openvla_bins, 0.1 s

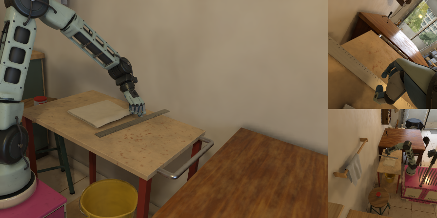R -118 31 1153, -9 92 38, 75 31 -58, 13, tips 14 20 90, 15 53 90, 5 37 54, -8 34 49, -18 33 44. Camera 1304, 10 -92 -38

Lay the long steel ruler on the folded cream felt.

128 129 129 128 128 128 25 129 129 129 128 127 130 128 128 131 128 128 131 128 128 130
